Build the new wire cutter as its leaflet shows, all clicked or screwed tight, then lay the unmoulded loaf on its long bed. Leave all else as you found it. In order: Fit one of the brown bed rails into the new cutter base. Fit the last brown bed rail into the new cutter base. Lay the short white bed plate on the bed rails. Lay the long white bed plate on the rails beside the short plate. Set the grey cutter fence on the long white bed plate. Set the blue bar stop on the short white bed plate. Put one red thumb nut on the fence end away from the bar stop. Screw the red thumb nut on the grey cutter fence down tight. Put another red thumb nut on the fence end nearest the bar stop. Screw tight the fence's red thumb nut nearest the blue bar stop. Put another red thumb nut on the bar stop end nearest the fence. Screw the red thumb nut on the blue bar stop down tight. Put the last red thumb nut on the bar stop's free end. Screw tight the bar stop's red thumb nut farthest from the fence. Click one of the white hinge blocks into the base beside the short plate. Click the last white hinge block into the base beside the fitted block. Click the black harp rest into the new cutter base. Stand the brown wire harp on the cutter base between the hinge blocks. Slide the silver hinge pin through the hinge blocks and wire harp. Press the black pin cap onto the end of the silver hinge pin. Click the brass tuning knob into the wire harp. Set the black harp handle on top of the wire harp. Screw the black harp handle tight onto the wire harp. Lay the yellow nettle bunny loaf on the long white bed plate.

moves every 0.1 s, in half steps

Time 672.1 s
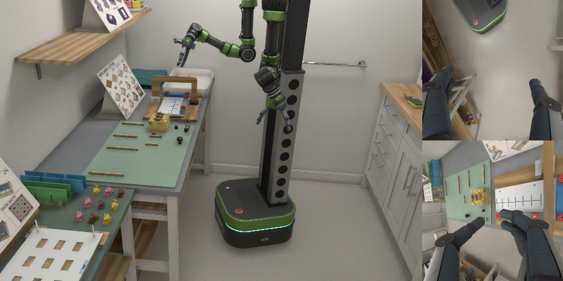C528 R455666796468581451500551586027t500478645i512521646m488522646e552660847 L575699669499600506591504459126t500575645i512426647m488426647e576659759

B510565500
B510566500
B510567500
B510568500
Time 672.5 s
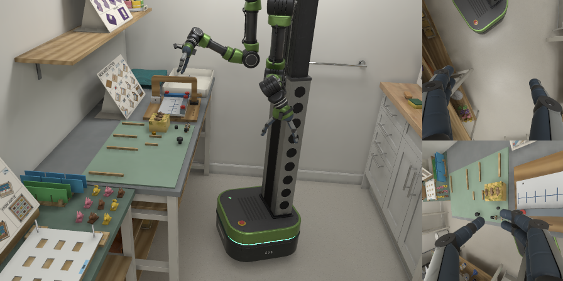C528 R457666766468581451500551586027t500478645i512521646m488522646e555660818 L578699639499600506591504459126t500575645i512426647m488426647e579659729

B510568500
B510567500
B510566500
B509564500
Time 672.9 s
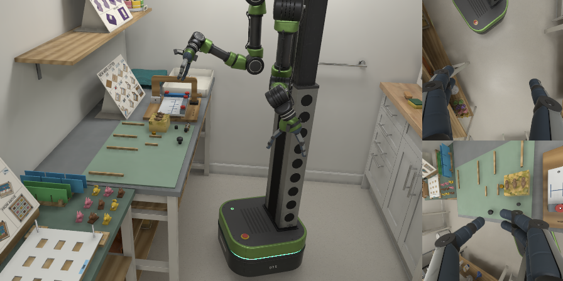C528 R460666736468581452500551586027t500478645i512521646m488522646e558660788 L581699609499600506591504459126t500575645i512426647m488426647e582659700

B509561501
B509558501
B508554500
B507550500
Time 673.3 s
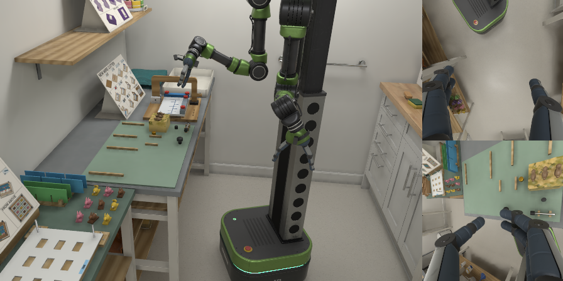C528 R463666711468581452500551586027t500478645i512521646m488522646e561660762 L583699583499600506591504459126t500575645i512426647m488426647e584659674

B507545500
B506541500
B505536500
B504530500
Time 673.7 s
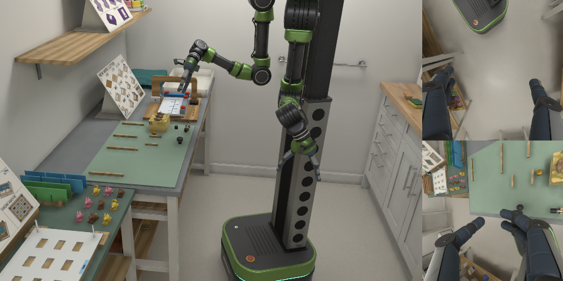C528 R465666693468581452500551586027t500478645i512521646m488522646e563660744 L585699566499600506591504459126t500575645i512426647m488426647e586659655

B504523500
B503517500
B501512500
hold
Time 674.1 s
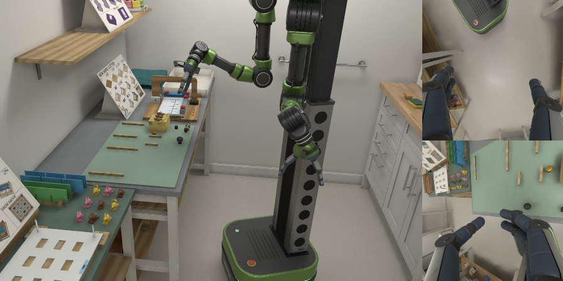C528 R465666687468581452500551586027t500478645i512521646m488522646e564660735 L586699559499600506591504459126t500575645i512426647m488426647e587658647

hold
hold
hold
hold
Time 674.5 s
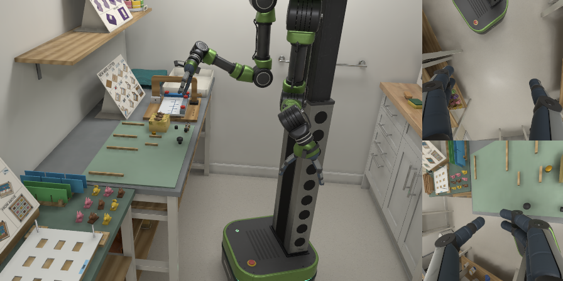C528 R466666688468581451500551586027t500478645i512521646m488522646e564660735 L586699560499600506591504459126t500575645i512426647m488426647e587659647

hold
hold
hold
hold
